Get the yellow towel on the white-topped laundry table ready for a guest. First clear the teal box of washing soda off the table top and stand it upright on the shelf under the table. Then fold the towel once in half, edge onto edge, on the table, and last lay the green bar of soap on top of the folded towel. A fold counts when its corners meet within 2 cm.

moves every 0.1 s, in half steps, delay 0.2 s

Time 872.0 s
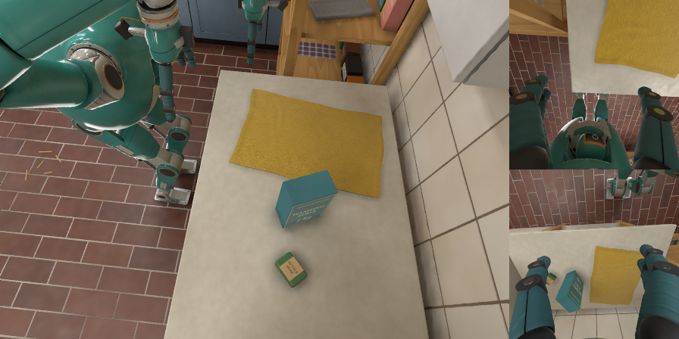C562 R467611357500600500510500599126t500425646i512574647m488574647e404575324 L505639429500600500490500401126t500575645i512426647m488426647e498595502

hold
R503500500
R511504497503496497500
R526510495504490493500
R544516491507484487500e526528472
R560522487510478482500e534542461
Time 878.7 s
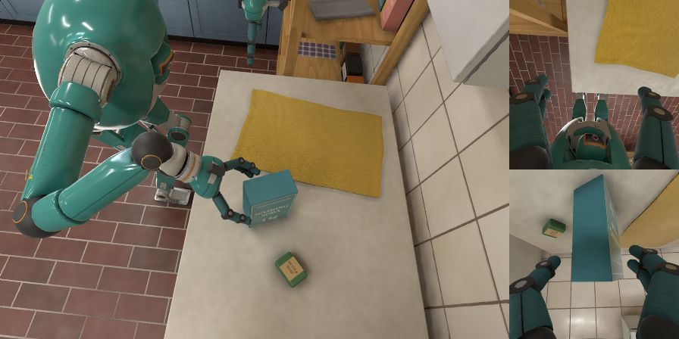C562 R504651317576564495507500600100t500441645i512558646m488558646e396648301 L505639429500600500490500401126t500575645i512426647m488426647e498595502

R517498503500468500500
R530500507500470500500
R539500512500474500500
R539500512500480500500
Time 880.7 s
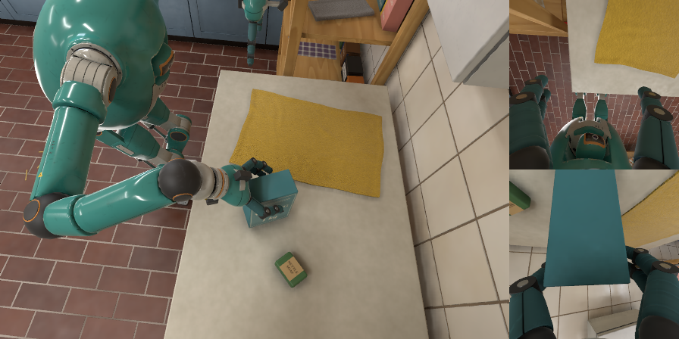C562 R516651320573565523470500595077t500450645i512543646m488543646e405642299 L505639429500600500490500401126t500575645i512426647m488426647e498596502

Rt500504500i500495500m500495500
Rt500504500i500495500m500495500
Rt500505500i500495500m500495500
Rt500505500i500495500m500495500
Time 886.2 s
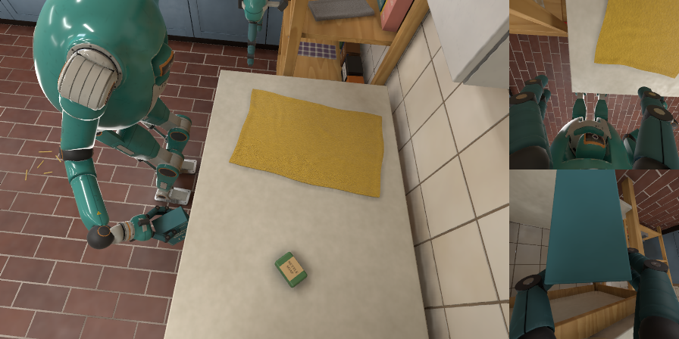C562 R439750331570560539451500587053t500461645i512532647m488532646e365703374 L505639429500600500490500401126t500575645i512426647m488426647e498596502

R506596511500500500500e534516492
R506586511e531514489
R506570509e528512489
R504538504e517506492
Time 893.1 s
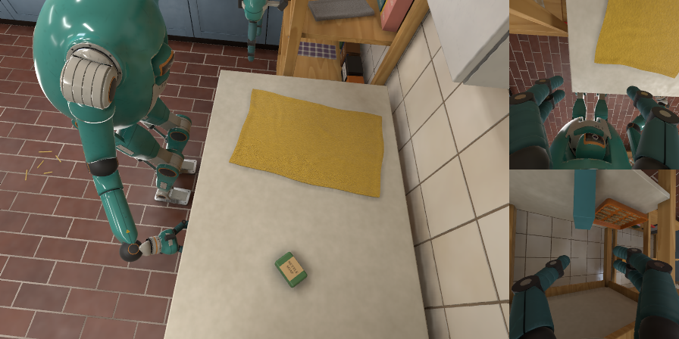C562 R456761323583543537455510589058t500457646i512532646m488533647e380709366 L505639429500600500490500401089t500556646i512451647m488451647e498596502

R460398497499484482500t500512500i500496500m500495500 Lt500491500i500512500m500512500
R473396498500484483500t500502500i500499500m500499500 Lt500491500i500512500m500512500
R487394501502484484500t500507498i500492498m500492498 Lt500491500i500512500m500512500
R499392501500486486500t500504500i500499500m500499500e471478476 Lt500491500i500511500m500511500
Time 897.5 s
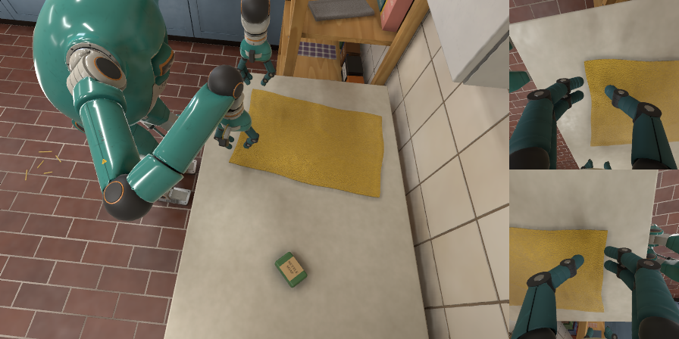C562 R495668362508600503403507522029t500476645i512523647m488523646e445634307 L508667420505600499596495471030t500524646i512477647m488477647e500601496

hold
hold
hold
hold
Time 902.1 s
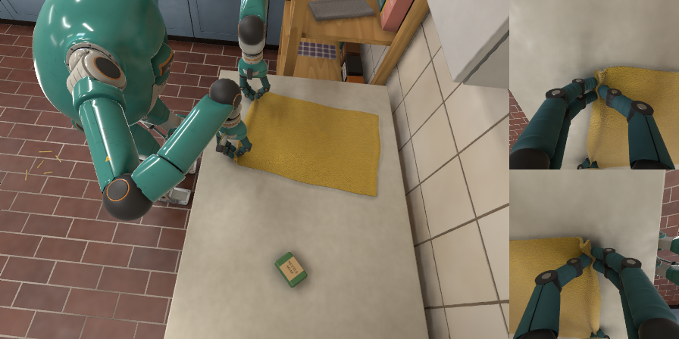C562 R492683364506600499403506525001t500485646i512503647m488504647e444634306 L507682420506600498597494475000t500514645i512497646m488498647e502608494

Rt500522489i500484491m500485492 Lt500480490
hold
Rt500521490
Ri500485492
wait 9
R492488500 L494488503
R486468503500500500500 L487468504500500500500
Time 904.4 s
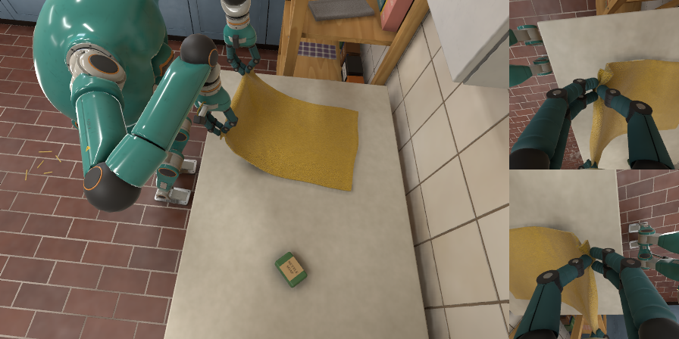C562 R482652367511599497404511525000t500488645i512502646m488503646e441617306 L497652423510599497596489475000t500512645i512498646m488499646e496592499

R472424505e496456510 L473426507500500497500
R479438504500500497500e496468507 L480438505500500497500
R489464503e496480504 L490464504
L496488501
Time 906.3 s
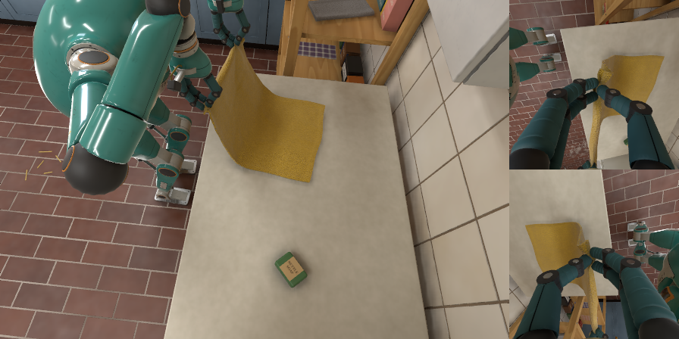C562 R478634368514599496404515525000t500488645i512502646m488503646e441607308 L492634424514599496596486475000t500513645i512498646m488499646e490582500

R575522483499504496500 L579520481499502496500
R575528483500504494500 L579524481499502496500
R577532481500502494500 L578530483497502494500
R574538481497500494500 L577538481499502493500
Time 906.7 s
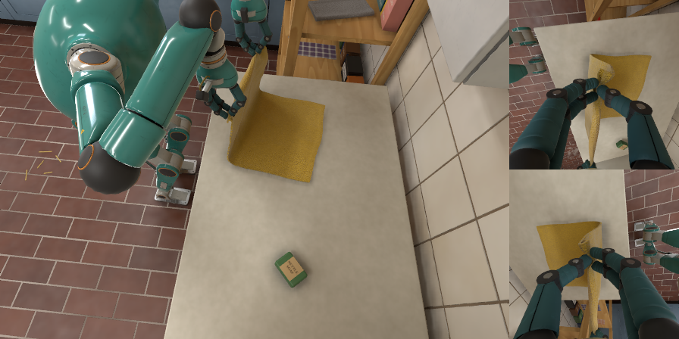C562 R492639365516599495405516527000t500488645i512502646m488503646e444609309 L507638420515599496595484473000t500513645i512498646m488499646e493586498

R572544483497500494500 L574544481499502493500
R568550481499502493500 L568548481499502493500
R565554481497502491500 L565552481497500491500
R564556480497500491500 L564556482
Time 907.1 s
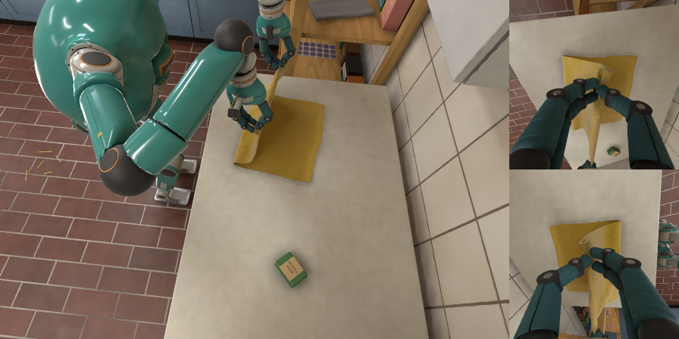C562 R508648361519598494406520528000t500488645i512502646m488503646e450614311 L524647416519598495594480472000t500513645i512498646m488499646e496593493

R562558481e511520503 L561558482497500494500
R558564482499500496500e513524504 L557564484497500494500
R555568485499500496500 L553566485499500496500
R548570486 L548570486
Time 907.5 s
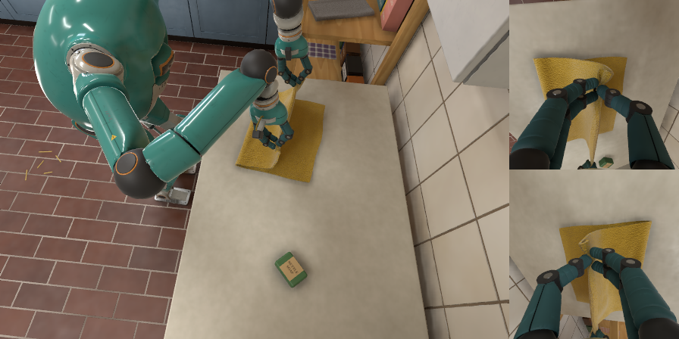C562 R522660356523597493407524527000t500488645i512502646m488503646e453619312 L538659412523597493593476472000t500513645i512498646m488499646e499601487

R543568486500500497500 L544568488
R533558491 L533556491
R524540493 L521540493
R513522496 L511522497
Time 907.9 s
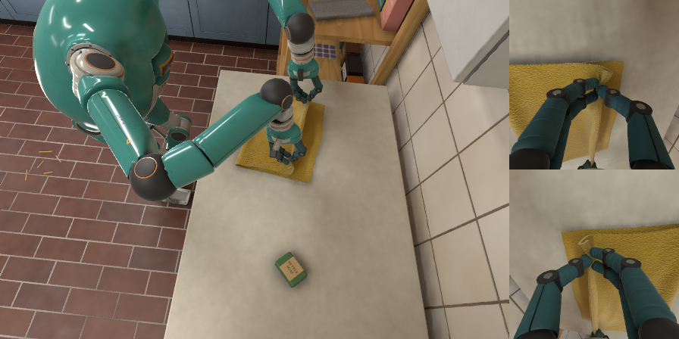C562 R532675354524597493407525527000t500488645i512502646m488503646e457627314 L548674409524597493593475472000t500513645i512498646m488499646e501612481

hold
hold
L500500500499500499500
hold
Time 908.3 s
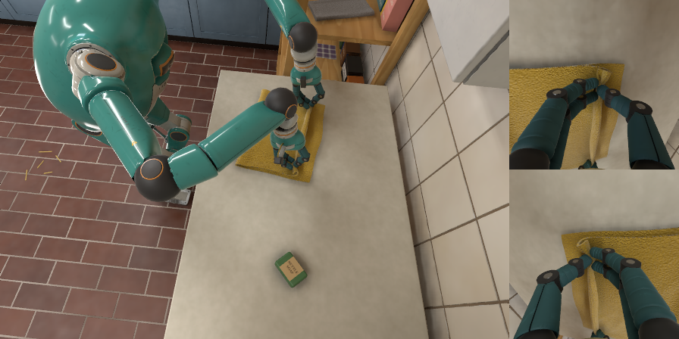C562 R534679353525597493407526527000t500488645i512502646m488503646e459629315 L550678408524597493593475472000t500513645i512498646m488499646e501615478

hold
R506500497 L504500499
R513500496 L509500497
R516500496 L510500499
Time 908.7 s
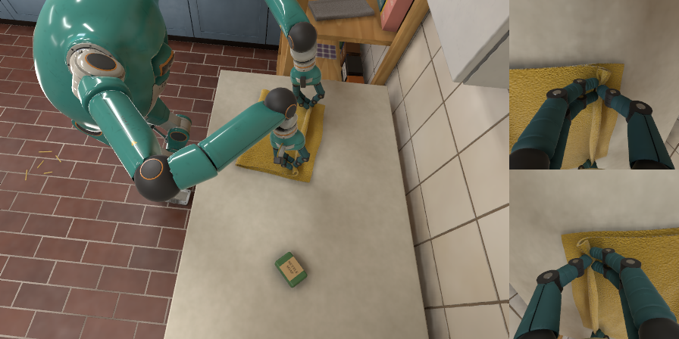C562 R535679353525597493407526527000t500488645i512502646m488503646e459629315 L551678408525597492593474472000t500513645i512498646m488499646e501616479

R516500496 L510500499
hold
R503500500
hold
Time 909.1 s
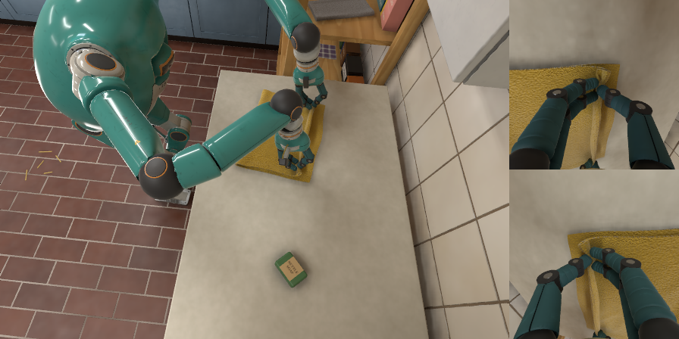C562 R537679352525597493407526527000t500488645i512502646m488503646e461630316 L552678408525597492593474472000t500513645i512498646m488499646e501616477

hold
R500494500t500520490m500486493 L500496500t500481490i500514493m500515492
R500490500t500508495i500499497m500499497 L500490500t500493496i500500498m500501498
R500488500t500484501i500523502m500524502 L500488500t500517501i500476502m500474502
R501490499t500469501i500538501m500541501 L503488500t500533501i500461502m500458501
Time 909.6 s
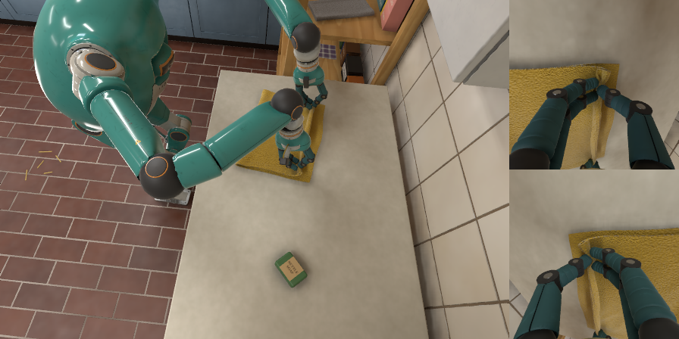C562 R538678352525597493407526527000t500488645i512502646m488503646e461630316 L552678408525597492593474472000t500513645i512498646m488499646e501616477

R506490497t500465501i500536501m500538501 L506490497t500536501i500458500m500462501
R511490497i500527499m500525499 L510490496i500472499m500472499
R518490496t500490499 L517488495t500510499m500486498
R523486495 L524486493m500493499
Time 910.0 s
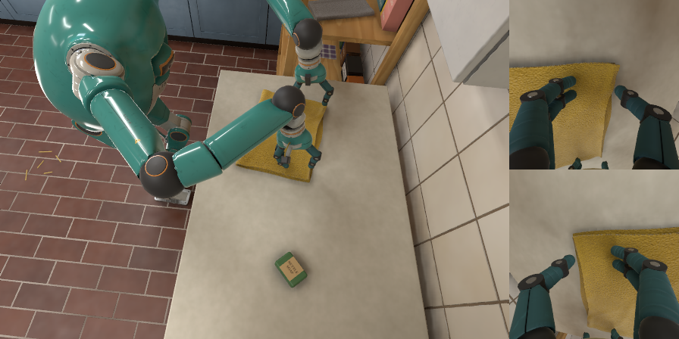C562 R538676352525597492407526527062t500459646i512536648m488539648e461629316 L553675407525597492593474472065t500544646i512461648m488462648e501615477

R524480493 L526480492
R524472493 L526470492
R518460496 L518460493
R510454493 L507454499
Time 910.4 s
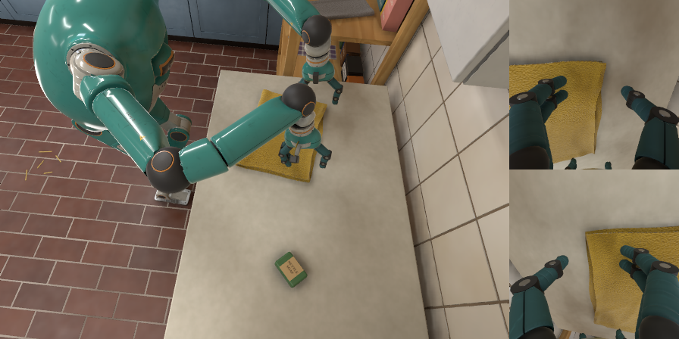C562 R543672350525597492407526527076t500453645i512546647m488546647e464628319 L558671406525597492593474472080t500549645i512452647m488452647e499615471

R498456472497490503500 L482454504
R487462449491482506500 L453460509
R481462432489474506500 L431458515
R478466421487470507500 L419452517
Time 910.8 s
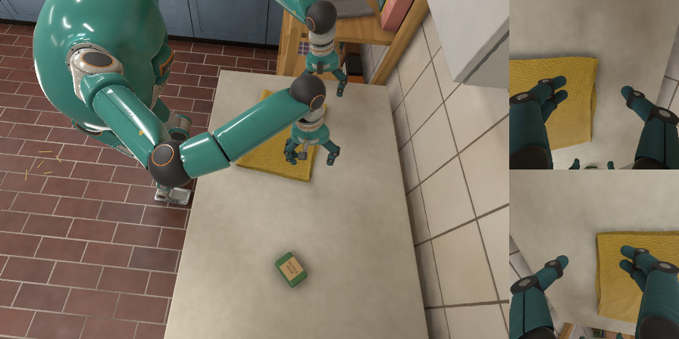C562 R544662344523597491405525520076t500453645i512546647m488546647e464623319 L555661406525597492592474472080t500549645i512452647m488452647e498609472

R477476416484470507500 L415452519e495444558
R477490416484470507500 L412456519e491448551
R477500416484468507500 L411458520
R478506415486468508500 L413458520
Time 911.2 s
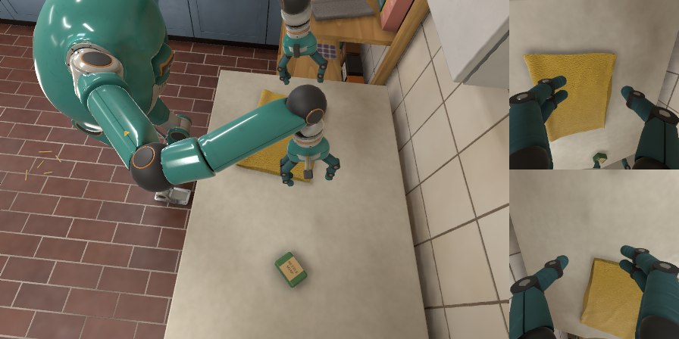C562 R540657328521597486402521498076t500453645i512546647m488546647e459620316 L539652410526596492592473472080t500549645i512452647m488452647e498600483

R478512415486470508500 L419460520
R478516418484470507500 L425464517
R477520416484468507500 L439472515
R478520418484468507500 L457482511
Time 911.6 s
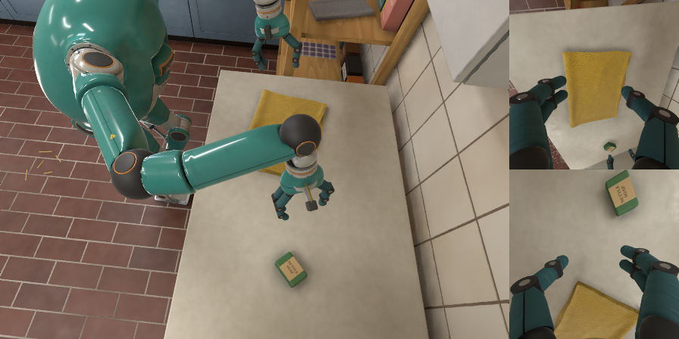C562 R535658309519596481405514473076t500453645i512546647m488546647e452619311 L521643414526596492592473472080t500549645i512452647m488452647e496591492

R478520421486470505500 L477490505
R480518428489474506500
R485514442490480504500
R491508459491484503500
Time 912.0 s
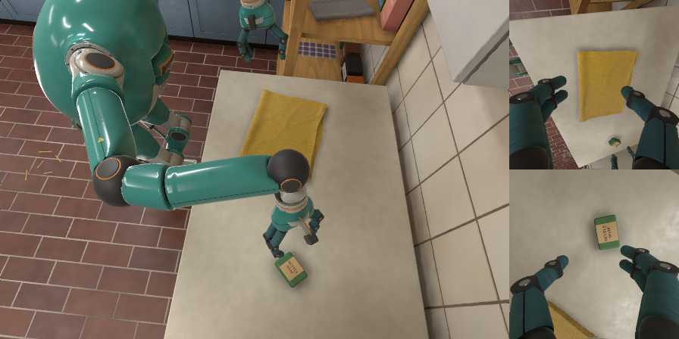C562 R529663289519595474414504449076t500453645i512546647m488546647e444619307 L513639417525597492593474472080t500549645i512452647m488452647e494587496

R496504479
R499502493499498501500
hold
hold
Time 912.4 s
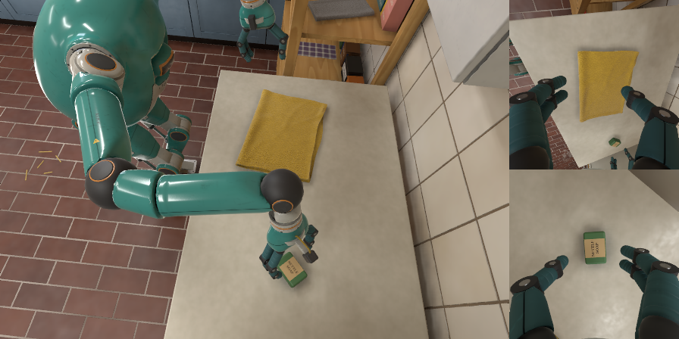C562 R528664283520594472418500443076t500453645i512546647m488546647e442619306 L513639416525597493593474472080t500549645i512452647m488452647e494587496

R500522494
R503548486500498500500
R503564483
R504568485
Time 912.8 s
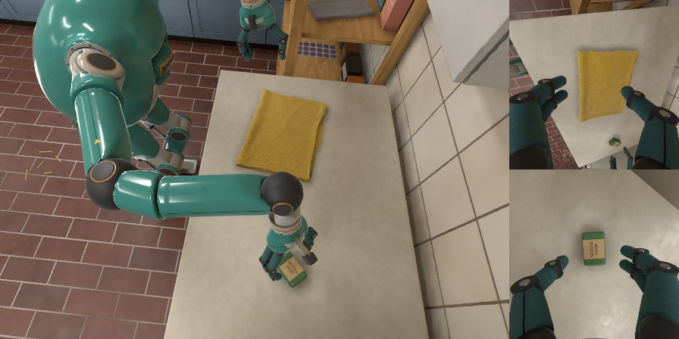C562 R528669282520594472419500442076t500453645i512546647m488546647e443621306 L513639416525597492593474472080t500549645i512452647m488452647e494587496

R504556490
R503540494
R500520497
R500508500
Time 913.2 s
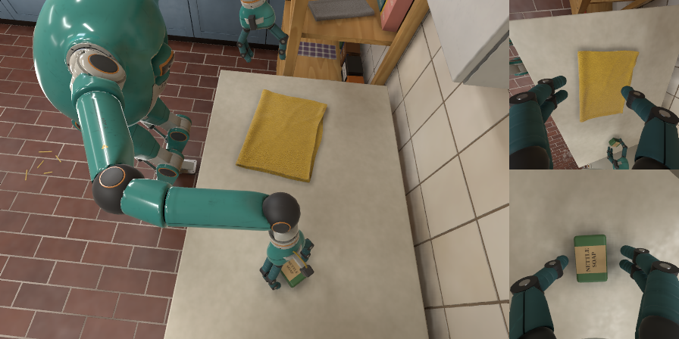C562 R529681280520594472419500442076t500453645i512546647m488546647e443624306 L513639416525597493593474472080t500549645i512452647m488452647e494587496

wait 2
Rt500505500i500495500m500495500
R500502500
Rt500505500i500495500m500495500
Rt500505500i500495500m500495500
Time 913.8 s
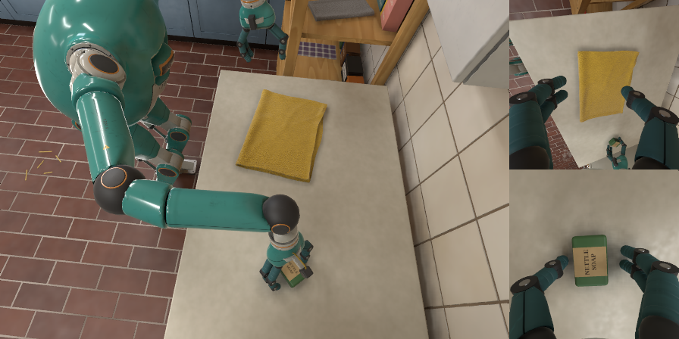C562 R529682279520594472419500442075t500454645i512545647m488546646e443625306 L513639416525597492593474472080t500549645i512452647m488452647e494587496

Rt500505500i500495500m500495500
Rt500505500i500495500m500495500
Rt500505500i500495500m500495500
Rt500505500i500495500m500495500
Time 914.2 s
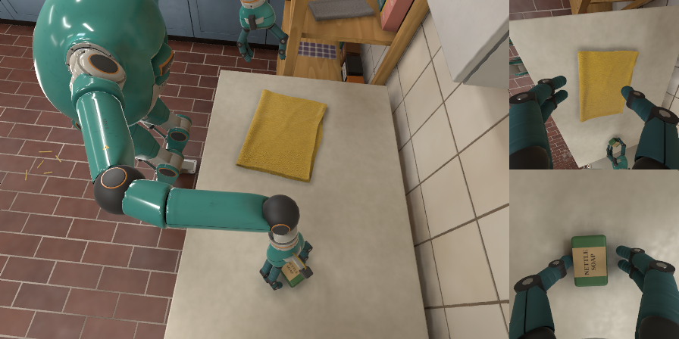C562 R529682279519594472419499442064t500460645i512539647m488543646e443625306 L513639416525597493593474472080t500549645i512452647m488452647e494587496

Rt500499500i500495500m500495500
Ri500495500m500500501
Ri500495500
Ri500495500
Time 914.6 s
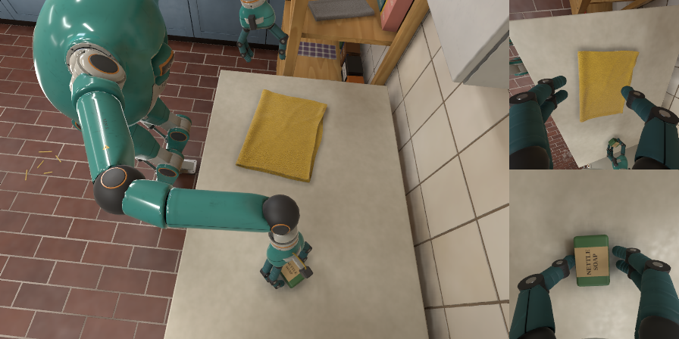C562 R529682279520594472419500442055t500464645i512533647m488540646e443625306 L513639416525597493593474472080t500549645i512452647m488452647e494587496

Ri500495500
Ri500494500
Rt500503500i500498499m500497500
Rt500511498i500494498m500492499
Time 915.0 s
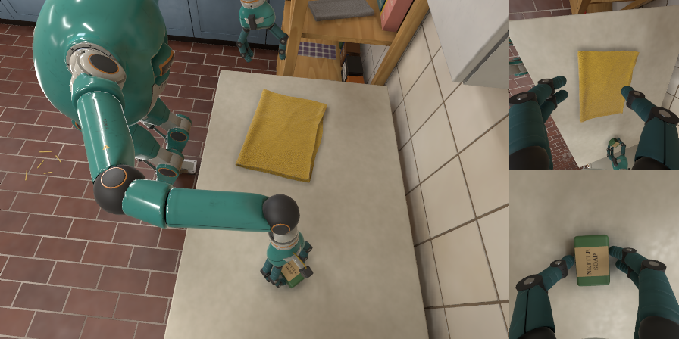C562 R529682280520594472419500442055t500462645i512528647m488540647e443625306 L513639416525597492593474472080t500549645i512452647m488452647e494587496

Rt500518496i500489496m500486498
Rt500521494i500484495m500483497
R500488500t500518495i500481494m500489498
R496464501t500520495i500476493m500489498
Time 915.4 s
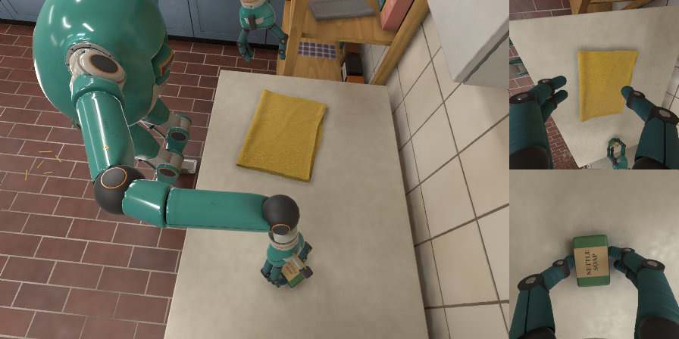C562 R529682280519594472419500442047t500467645i512527646m488535646e443625306 L513639416525597493593474472080t500549645i512452647m488452647e494587496

R490446507m500489498
R479440518
R479454518t500521494
R489478508
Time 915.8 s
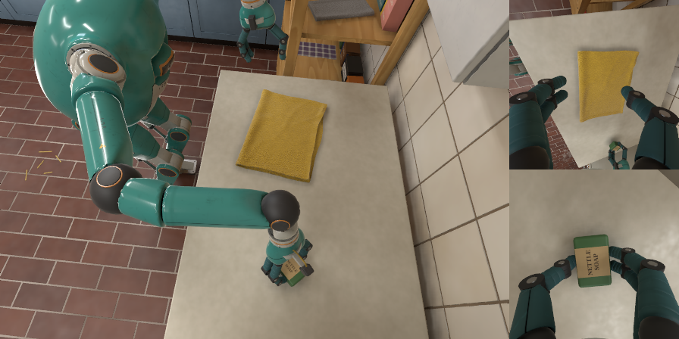C562 R528676280520594472419500442042t500468644i512527646m488528645e442623306 L513639416525597493593474472080t500549645i512452647m488452647e494587496

R499496501500500500500
hold
hold
R501494530500494500500
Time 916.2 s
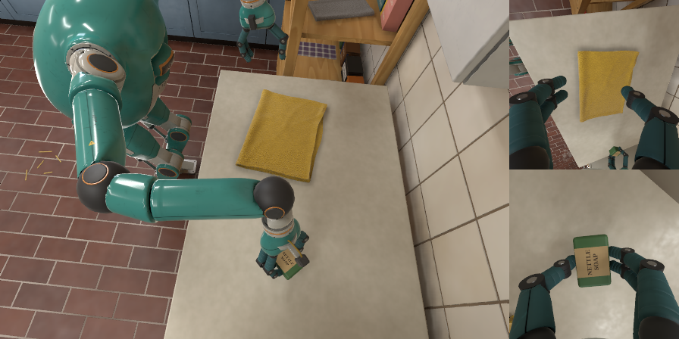C562 R525670283520594472419500442042t500468645i512526646m488528645e439620305 L513639416525597493593474472080t500549645i512452647m488452647e494587496

R502490562500486500500
R505486585500480500500
R506486595500478500500
R506484600500478500500
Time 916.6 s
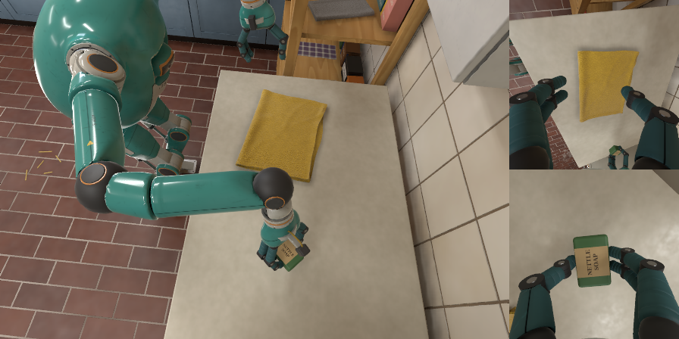C562 R525669289521594473422500438042t500468645i512526646m488528645e438619305 L513639416525597493593474472080t500549645i512452647m488452647e494587496

R506484603500476500500e514496506
R506488603500476500500e520494509
R506490603501476501500
R507492605501476501500
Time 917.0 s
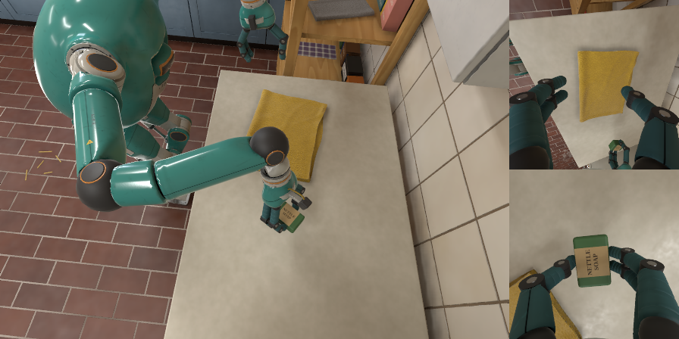C562 R527666311526594477434500425042t500468645i512526646m488528645e440618306 L513639416525597493593474472080t500549645i512452647m488452647e494587496

R507494605500476500500
R506498603500476500500
R506500603501476501500
R507504605501476501500
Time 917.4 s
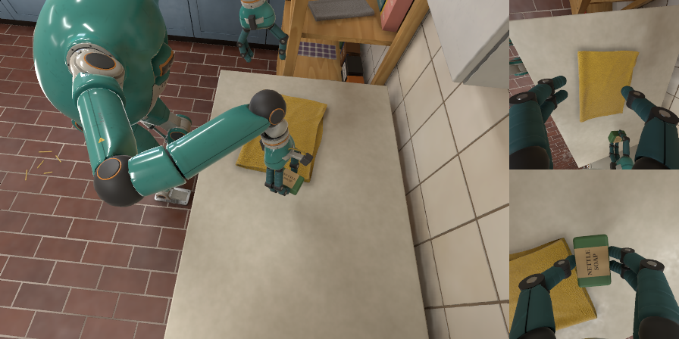C562 R528664338530594483451499413042t500468645i512526646m488528645e449620309 L513639416525597493593474472080t500549645i512452647m488452647e494588496

R507506605500476500500
R507508605501478499500
R506510603501478499500e550512537
R506520598500478500500e550510543
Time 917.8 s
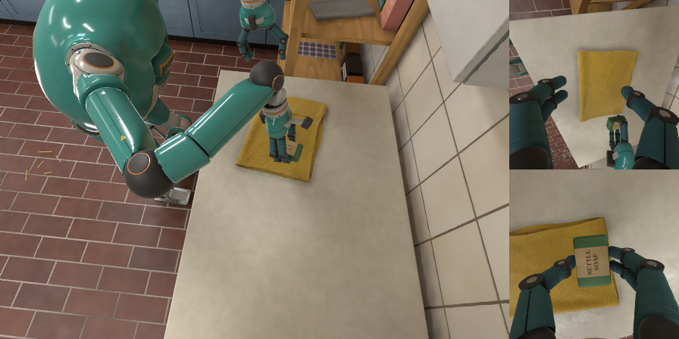C562 R530665358532594488465499406042t500468645i512526646m488528645e458623314 L513639416525597493593474472080t500549645i512452647m488452647e494588496

R505530588500480500500
R503544558501486501500
R501556524501494501500
R501546507501498499500
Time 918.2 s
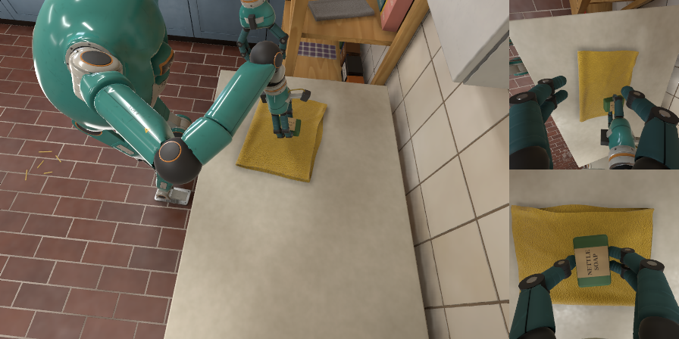C562 R531669380534594493481500402042t500468645i512526646m488528645e469626323 L513639416525597492593474472080t500549645i512452647m488452647e494587496

R499532501
R500516500
hold
hold
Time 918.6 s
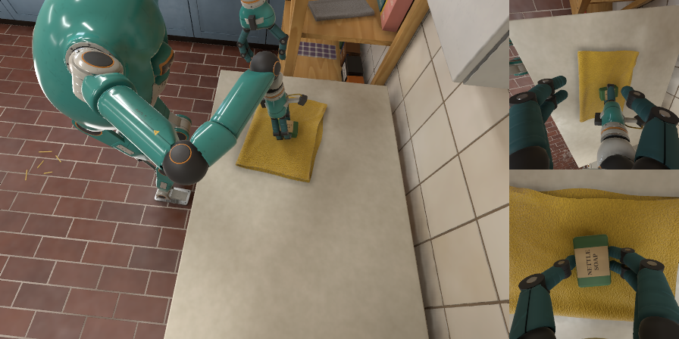C562 R531679383534594495484500401042t500468645i512526646m488528645e470631324 L513639416525597493593474472080t500549645i512452647m488452647e494587496

hold
hold
hold
R501498499
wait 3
